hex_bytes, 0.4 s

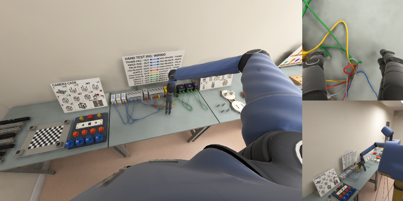R 165 846 590, 0 100 -5, -6 -5 -100, 152, tips 0 -92 177, 15 90 178, -15 91 178. Base. Head -12 52. Camera 883, 0 79 61, 100 0 0

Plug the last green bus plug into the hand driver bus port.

7FA7FE81B8008008000008007E77F8800800800800800800800800800800800
